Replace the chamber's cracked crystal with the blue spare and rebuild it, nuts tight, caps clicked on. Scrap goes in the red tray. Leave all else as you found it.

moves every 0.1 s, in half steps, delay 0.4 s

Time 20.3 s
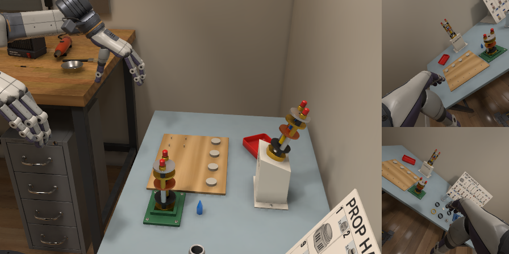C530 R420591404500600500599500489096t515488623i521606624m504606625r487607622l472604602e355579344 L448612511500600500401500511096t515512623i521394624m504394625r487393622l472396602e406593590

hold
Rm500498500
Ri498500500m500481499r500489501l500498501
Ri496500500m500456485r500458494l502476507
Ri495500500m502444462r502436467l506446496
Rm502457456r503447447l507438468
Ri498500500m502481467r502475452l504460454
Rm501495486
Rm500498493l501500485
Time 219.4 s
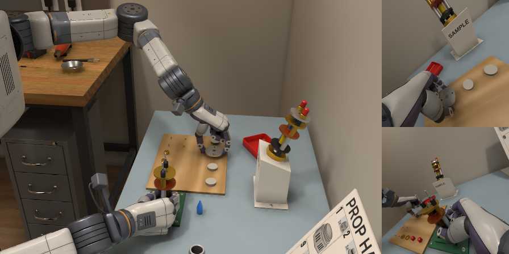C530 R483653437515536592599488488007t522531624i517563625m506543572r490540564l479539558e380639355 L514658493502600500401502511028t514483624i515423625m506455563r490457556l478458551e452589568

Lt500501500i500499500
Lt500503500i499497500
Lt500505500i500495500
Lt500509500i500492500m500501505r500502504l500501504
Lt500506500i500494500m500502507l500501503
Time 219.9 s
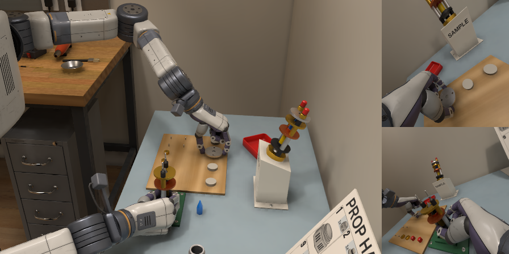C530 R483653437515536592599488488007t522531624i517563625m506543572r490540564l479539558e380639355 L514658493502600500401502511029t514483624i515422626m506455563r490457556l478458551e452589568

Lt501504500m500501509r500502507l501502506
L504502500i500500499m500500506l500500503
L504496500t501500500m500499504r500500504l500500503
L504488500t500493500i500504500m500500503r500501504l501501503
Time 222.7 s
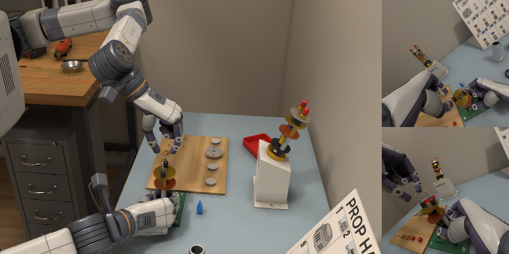C530 R483653437515536592599488488007t522531624i517563625m506543572r490540564l479539558e380639355 L483626443502600500401502511010t515471624i515435625m506457574r490460566l478461559e459570529

hold
hold
hold
L504508498
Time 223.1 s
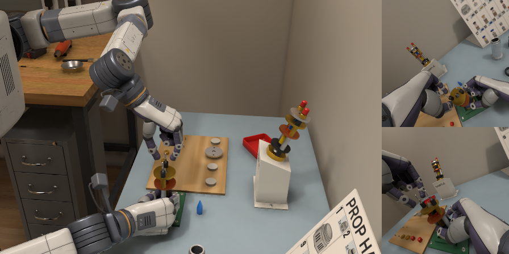C530 R483653437515536592599488488007t522531624i517563625m506543572r490540564l479539558e380639355 L483629443502600500401502511010t515471624i515435625m506457574r490460566l478461559e459572529

L504514498
L504518500
L504518500
L504514500
L504512498
hold
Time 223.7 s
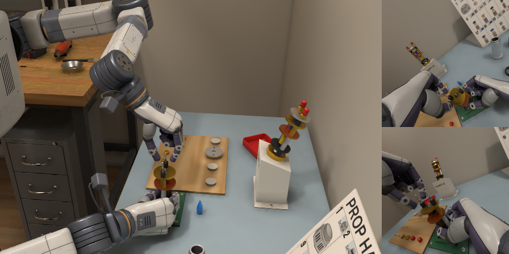C530 R483653437515536592599488488007t522531624i517563625m506543572r490540564l479539558e380639355 L483631443502600500401502511010t515471624i515435625m506457574r490460566l478461559e459573529

hold
hold
Lt500495500i500505500
hold
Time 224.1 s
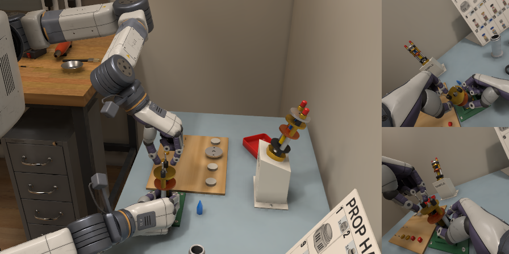C530 R483653437515536592599488488007t522531624i517563625m506543572r490540564l479539558e380639355 L483633443502600500401502511010t515471624i515435625m506457574r490460566l478461559e459574529

Lt500495500i501505500
Lt500495500i501505500
Lt500496500i501505500
Lt500496500i500505500
Lt500498499i500503499
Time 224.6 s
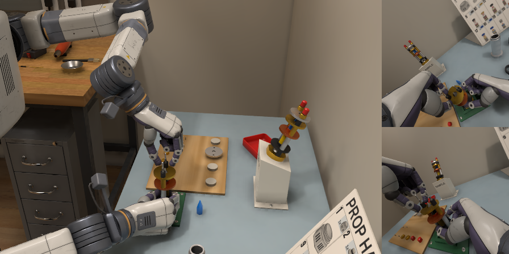C530 R483653437515536592599488488007t522531624i517563625m506543572r490540564l479539558e380639355 L483633443502600500401502511004t515467624i515439626m506457574r490460566l478461559e459574529

Lt501494498i501507497m500500499r500500499l500500499
Lt501490496i502511495m500500497r500500497l501500497
Lt501489496i502512496
Lt501489496m500500497r500500497
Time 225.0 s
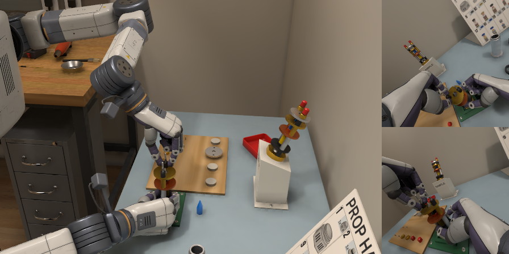C530 R483653437515536592599488488007t522531624i517563625m506543572r490540564l479539558e380639355 L483633443502600500401502511000t515465625i516442626m506457574r490460566l478461559e459574529

Lm500500497r500500497l501499498
Lm500500497l501499498
Lt501490497m500500497r500500497l500500498
Lm500500497r500500497l500500498
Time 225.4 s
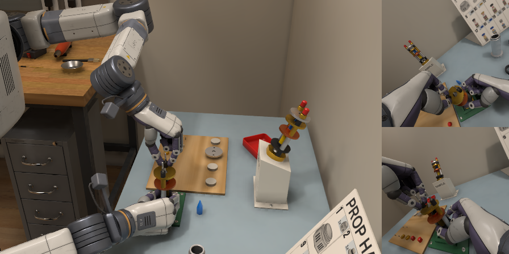C530 R483653437515536592599488488007t522531624i517563625m506543572r490540564l479539558e380639355 L483633443502600500401502511000t515464624i516443625m506456572r490460563l479461557e459574529

hold
L504496498m500500497r500499497l500499498
L504490498
L504480498
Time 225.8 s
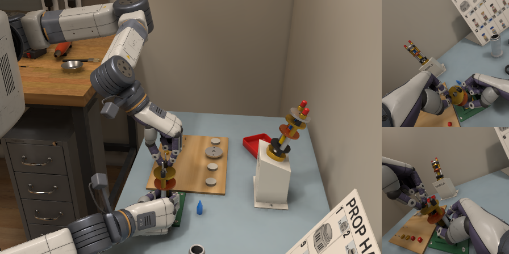C530 R483653437515536592599488488007t522531624i517563625m506543572r490540564l479539558e380639355 L483633443502600500401502511000t515463624i516443626m506456568r490460560l479460554e459574529

L504474500m500499498r499499499l500499499e496478502
L504468500
L504468500
L503470501m500500499r500499499
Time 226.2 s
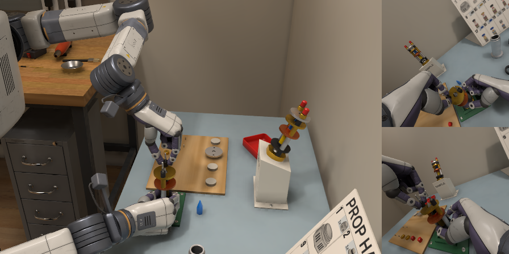C530 R483653437515536592599488488007t522531624i517563625m506543572r490540564l479539558e380639355 L483631443502600500401502511000t515464624i516443626m507456565r490459557l479459552e459573529

L505470504
L504472516
L503478532
L503488555
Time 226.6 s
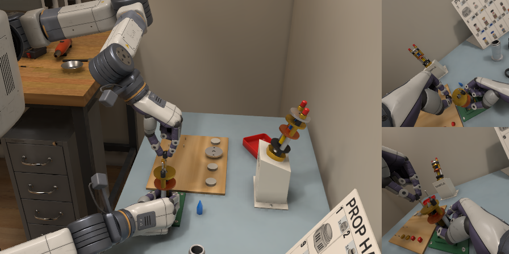C530 R483653437515536592599488488007t522531624i517563625m506543572r490540564l479539558e380639355 L483625443502600500401502511000t515464624i516443626m507455564r490458557l478459552e458569530

L503498572e493494575
L502510589e490500590
L502520597e485508599
L502530605e480518607
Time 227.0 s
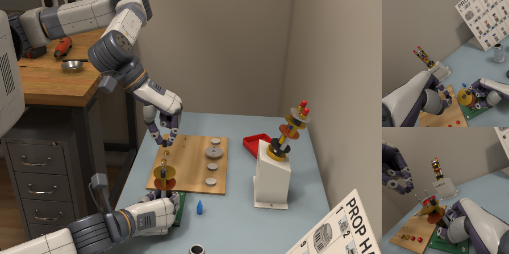C530 R483653437515536592599488488007t522531624i517563625m506543572r490540564l479539558e380639355 L483619448502600500401502511000t515464624i516443626m507455563r490458556l478458551e458566536

L502536605e474522608
L502544605e468526604
L502550600e463530600
L501560598e459536595
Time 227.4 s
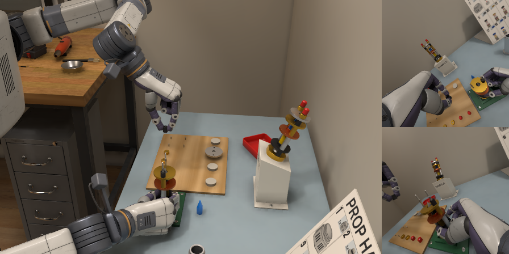C530 R483653437515536592599488488007t522531624i517563625m506543572r490540564l479539558e380639355 L483621466502600500401502511000t515464624i516443626m507455563r490458556l478458551e455568555

L503566590e457540587
L504572579e458540573
L503574563e465536554
L502572544e477534534
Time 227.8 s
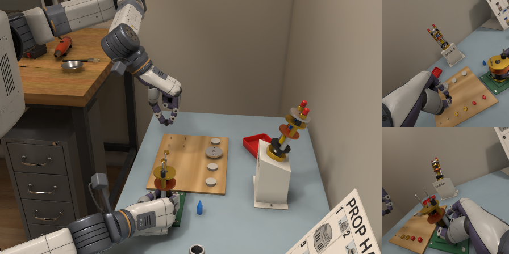C530 R483653437515536592599488488007t522531624i517563625m506543572r490540564l479539558e380639355 L482628484502600500401502511000t515464624i516443626m507455563r490458556l478458551e450572570

L503564528e485532523
L505554513500500500500e496522509
L503542505
L504526500
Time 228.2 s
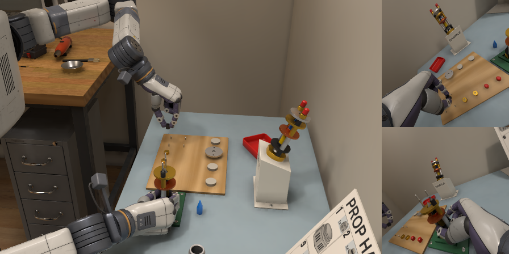C530 R483653437515536592599488488007t522531624i517563625m506543572r490540564l479539558e380639355 L481643502502600500401502511000t515464624i516443626m507455563r490458556l478458551e440582586

L504518498
L504510500
hold
L504504500
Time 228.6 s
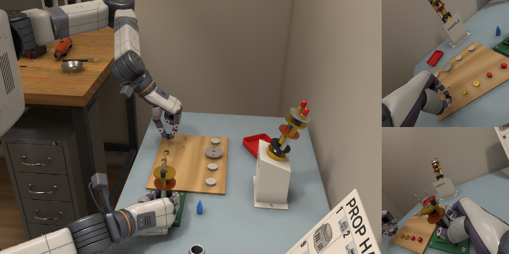C530 R483653437515536592599488488007t522531624i517563625m506543572r490540564l479539558e380638355 L481653505502600500401502511000t515464624i516443626m507455563r490458556l478458551e440585587

L504504498
hold
hold
hold
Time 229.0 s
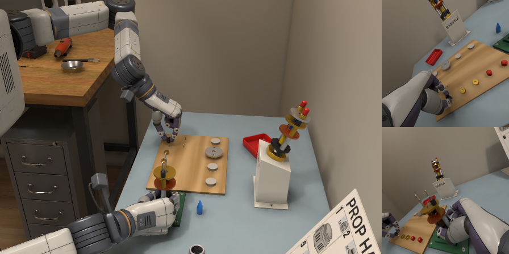C530 R483653437515536592599488488007t522531624i517563625m506543572r490540564l479539558e380638355 L481654505502600500401502511000t515464624i516443626m507455563r490458556l478458551e440586587

hold
L504504498
L504506498
L504510498
L504512498
L504514500
L504514500
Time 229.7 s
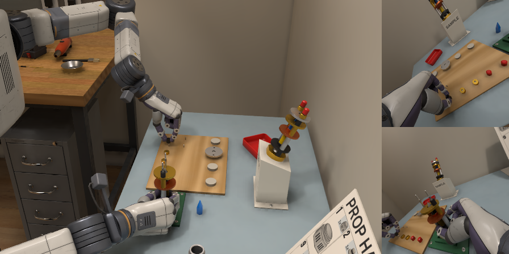C530 R483653437515536592599488488007t522531624i517563625m506543572r490540564l479539558e380638355 L481655505502600500401502511000t515464624i516443626m507455563r490458556l478458551e440586587

L503514501
L504512498
hold
hold
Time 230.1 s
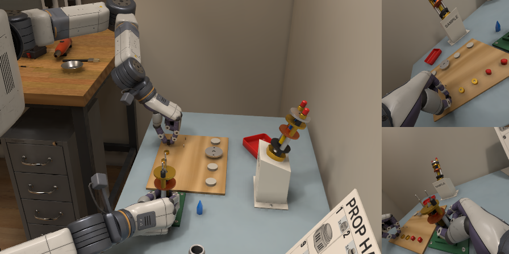C530 R483653437515536592599488488007t522531624i517563625m506543572r490540564l479539558e380638355 L482657505502600500401502511000t515464624i516443626m507455563r490458556l478458551e440587587

hold
Lt501495499i501506498
Lt499500500i500501500
Lt500502500i500498500
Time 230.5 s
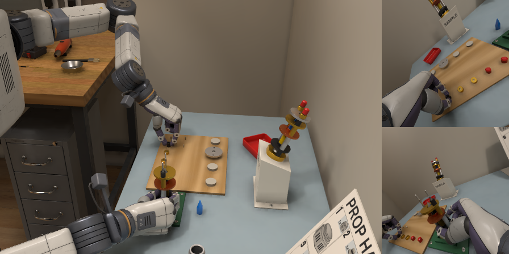C530 R483653437515536592599488488007t522531624i517563625m506543572r490540564l479539558e380638355 L482658504502600500401502511000t515464624i516443626m507455563r490458556l478458551e440588587

Lt500504500i499495500
Lt500507500i499491500m500500502r500501502l500501502
Lt500507500i499492500m500500504r500503503l500501504
Lt500503500i499496500m500501504r500501506l500501503
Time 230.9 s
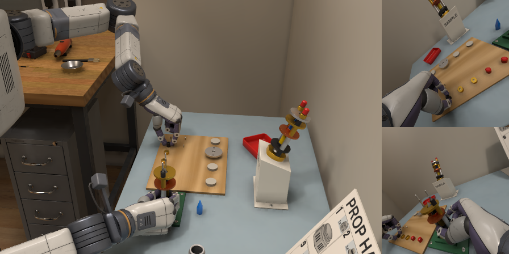C530 R483653437515536592599488488007t522531624i517563625m506543572r490540564l479539558e380638355 L482658504502600500401502511002t515466624i516442626m507455563r490458556l478458551e440588587

Li500499500m500501507r500501504l501502503
L503498501m500500504r500500503l501502503
L503492501m500499504r500500502l501501503
L504480498m500500502r500500502
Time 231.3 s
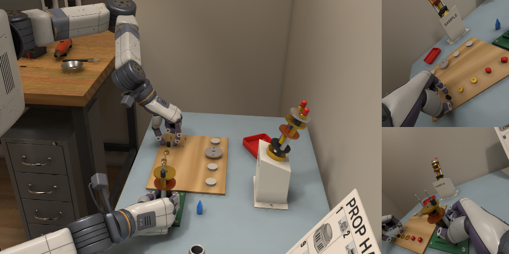C530 R483653437515536592599488488007t522531624i517563625m506543572r490540564l479539558e380638355 L482658504502600500401502511012t514472624i515434626m507456566r490460560l478460554e440588587

L504470498m499500502r500500502l500500502
L504456494m499500502r500500502
L503444487r500500502e502466499
L503432471m500500502l500500501
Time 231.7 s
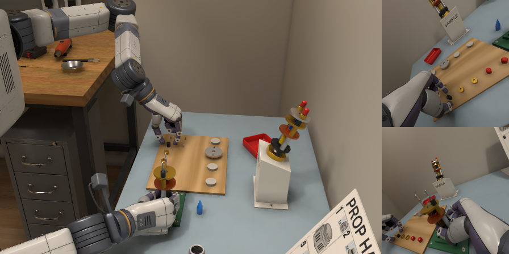C530 R483653437515536592599488488007t522531624i517563625m506543572r490540564l479539558e380638355 L481656505502600500401502511011t515471624i515434626m507456571r490460563l479461558e440587587

L505424453
L505422430
L506428414e543456426
L505436399e547456411
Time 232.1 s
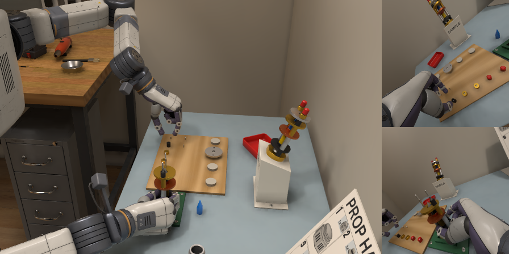C530 R483653437515536592599488488007t522531624i517563625m506543572r490540564l479539558e380638355 L481645502502600500401502511011t515471624i515434626m506456573r490460566l478461559e441582586

L506444394e544460401
L505452390e540468397
L505460385e533470393
L505468385e526476388
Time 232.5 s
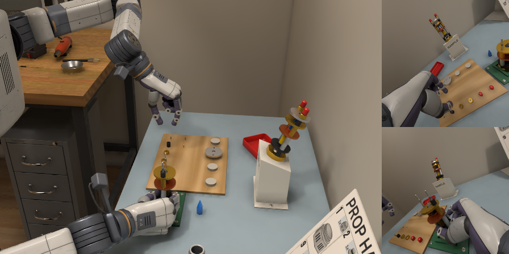C530 R483653437515536592599488488007t522531624i517563625m506543572r490540564l479539558e380638355 L482632489502600500401502511011t515471624i515434626m506456574r490460566l478461560e447576577

L505472383e519480387
L505482383e513488388
L505492390e506496394
L506502405e502504407
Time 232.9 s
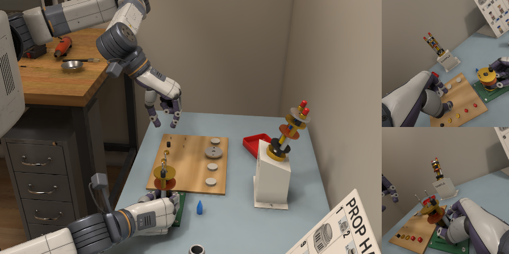C530 R483653437515536592599488488007t522531624i517563625m506543572r490540564l479539558e380638355 L482621464502600500401502511011t515471624i515434626m506456574r490460566l478461560e456567551

L504512419e499508424
L504524442
L504534464
L505538484
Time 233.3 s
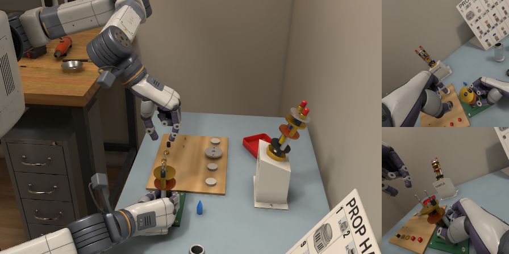C530 R483653437515536592599488488007t522531624i517563625m506543572r490540564l479539558e380638355 L482618445502600500401502511011t515471624i515434626m506456574r490460566l478461560e458566534

L506542495
L506534499
L504526500
L504514500
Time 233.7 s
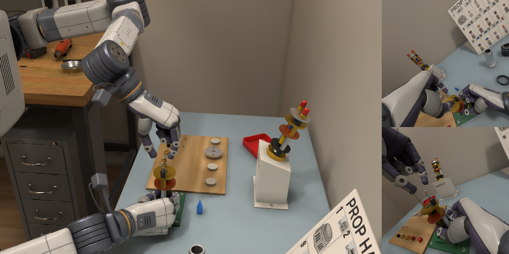C530 R483653437515536592599488488007t522531624i517563625m506543572r490540564l479539558e380638355 L482624434502600500401502511011t515471624i515434626m506456574r490460566l478461560e458569520

L504510500
hold
hold
hold
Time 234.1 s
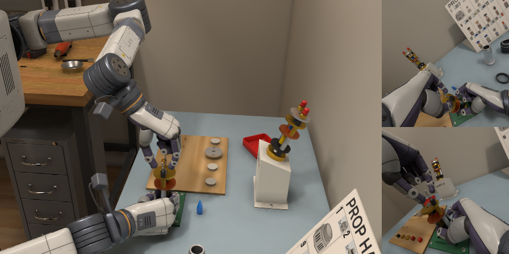C530 R483653437515536592599488488007t522531624i517563625m506543572r490540564l479539558e380638355 L482629434502600500401502511011t515471624i515434626m506456574r490460566l478461560e458572520

L504508498
L504512498
L502518499
L504518498
L504516498
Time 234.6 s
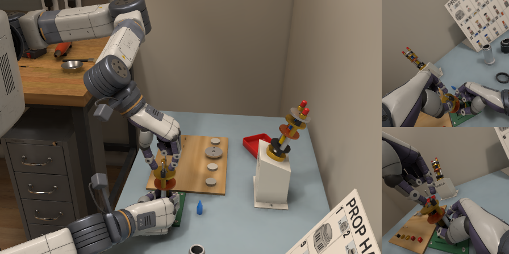C530 R483653437515536592599488488007t522531624i517563625m506543572r490540564l479539558e380638355 L482629434502600500401502511011t515471624i515434626m506456574r490460566l478461560e458572520

L504512498
hold
hold
hold
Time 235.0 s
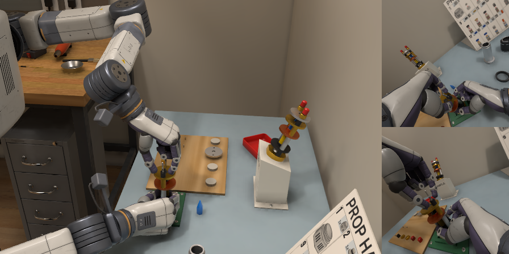C530 R483653437515536592599488488007t522531624i517563625m506543572r490540564l479539558e380638355 L482632434502600500401502511011t515471624i515434626m506456574r490460566l478461560e458574520

Lt500495500i500506500
hold
Lt500495500i500507500
Lt500496500i501507500
Lt500496500i501507500
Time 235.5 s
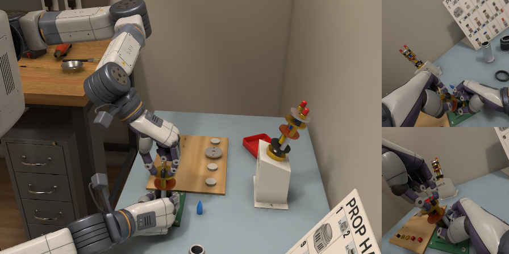C530 R483653437515536592599488488007t522531624i517563625m506543572r490540564l479539558e380638355 L482633434502600500401502511010t515471624i515435626m506456574r490460566l478461560e458574520

Lt500496500i500502499
Lt500499500i500503499
Lt501496498i502509497m500500499
Lt501492497i502514496m500500497r500500497l501499498
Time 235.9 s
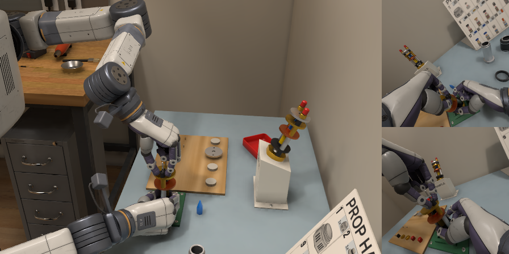C530 R483653437515536592599488488007t522531624i517563625m506543572r490540564l479539558e380638355 L482633434502600500401502511001t515465625i516442627m506456574r490460566l478461560e458574520

Lt501489496i502516495l501499497
Li502515495m500500497r500500497
Lm500500497r500500497l501500497
Lm500500497r500500497
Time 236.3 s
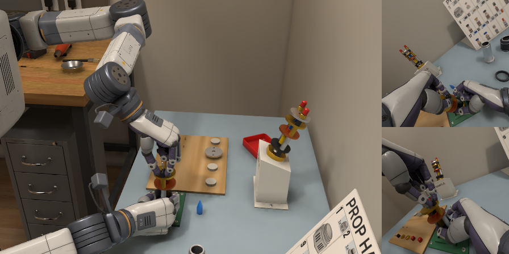C530 R483653437515536592599488488007t522531624i517563625m506543572r490540564l479539558e380638355 L482633434502600500401502511000t515464624i516443626m506456574r490460566l478461560e458574520

Lm500500497l500500498
Lm500500497r500500497l500500498
hold
L504496498m500500497r500499497l500499498
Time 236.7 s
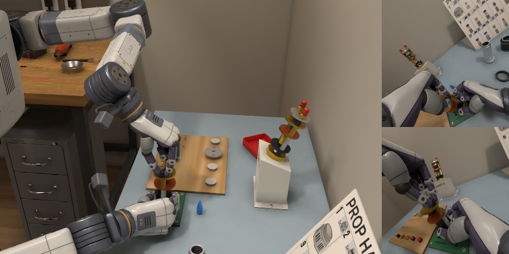C530 R483653437515536592599488488007t522531624i517563625m506543572r490540564l479539558e380638355 L482633434502600500401502511000t515464624i516444626m506456569r490460561l479461555e458574520

L502488499
L502478499e496480502
L503472501m500499497r499499499l500499499
L502468499
L504466500
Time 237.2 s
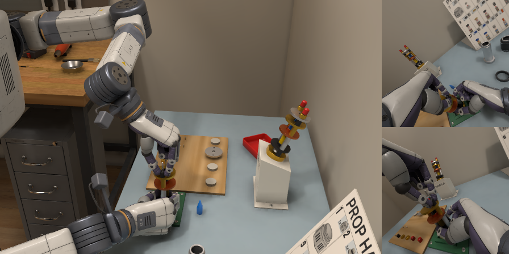C530 R483653437515536592599488488007t522531624i517563625m506543572r490540564l479539558e380638355 L482632434502600500401502511000t515464624i516444626m506456566r490460558l479460553e458574520

L504466503r500499499l500499499
L504466507
L507472523
L511478544
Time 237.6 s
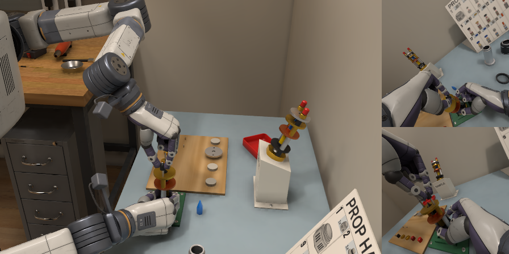C530 R483653437515536592599488488007t522531624i517563625m506543572r490540564l479539558e380638355 L482626434502600500401502511000t515464624i516444626m506455563r490459557l478459552e458570520

L517488568e502488571
L518496583e501492585
L519510600e497500600
L520520609e492510612
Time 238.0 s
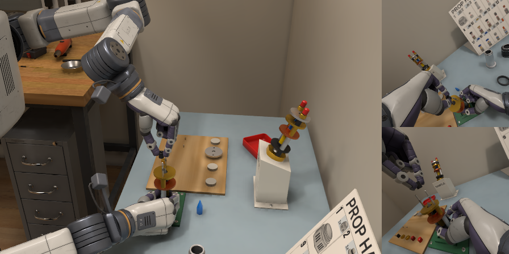C530 R483653437515536592599488488007t522531624i517563625m506543572r490540564l479539558e380638355 L482619437502600500401502511000t515465624i516444626m506455563r490458556l478458551e458567525

L521528613e486516613
L523534612e479520609
L522542610e474528608
L520548606e469530601
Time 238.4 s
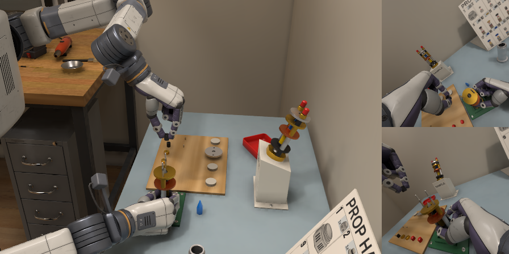C530 R483653437515536592599488488007t522531624i517563625m506543572r490540564l479539558e380638355 L485619455503600500401503511000t515465624i516444626m506455563r490458556l478458551e457567544

L520556605e464536597
L520562597e461534587
L518572588e462538575
L516578575e465536563
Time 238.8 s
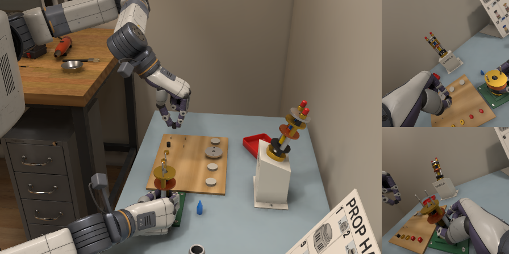C530 R483653437515536592599488488007t522531624i517563625m506543572r490540564l479539558e380638355 L488626477502600500401502511000t515465624i516444626m506455563r490458556l478458551e452572566

L513578556
L510570537t502488497i502512496r500499500
L507560519
L506548508
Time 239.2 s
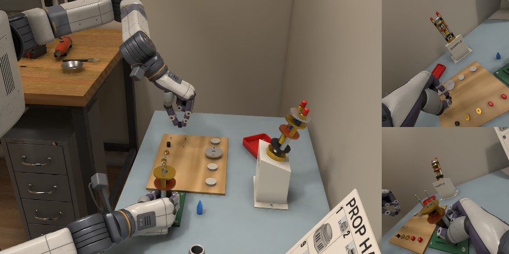C530 R483653437515536592599488488007t522531624i517563625m506543572r490540564l479539558e380639355 L491638496502600500401502511000t515465624i516444626m506455563r490458556l478458551e444579581

L505532502
L504520500
L504510498
L504508498
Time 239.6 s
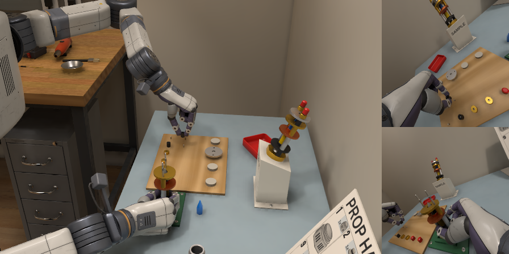C530 R483653437515536592599488488007t522531624i517563625m506543572r490540564l479539558e380639354 L492651503502600500401502511000t515465624i516444626m506455562r490457556l478458551e442585584

hold
hold
hold
hold
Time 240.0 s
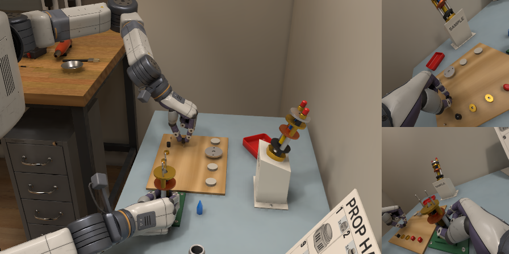C530 R483653437515536592599488488007t522531624i517563625m506543572r490540564l479539558e380639354 L492654504502600500401502511000t515464625i516444626m506455562r490457556l478458551e443587584

L503504496
L503508496
L504512498
L504512500
L504512500
L504512498
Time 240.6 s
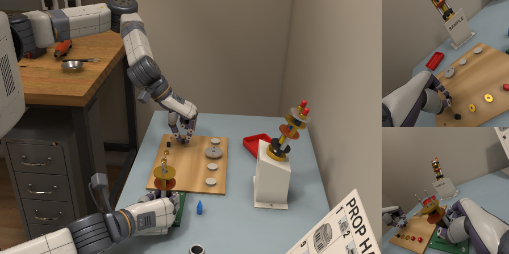C530 R483653437515536592599488488007t522531624i517563625m506543572r490540564l479539558e380639354 L492655503502600500401502511000t515464625i516444626m506455562r490457556l478458551e443587584

L504514498
L504512498
Lt502488496i502513495
hold
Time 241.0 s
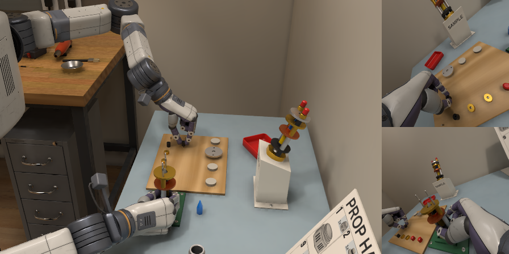C530 R483653437515536592599488488007t522531624i517563625m506543572r490540564l479539558e380639354 L492657503502600500401502511000t515464625i516444626m506455562r490457556l478458551e443588584

hold
Lt501494498i501507498
Lt500500501i500500501
Lt500502500i500498500
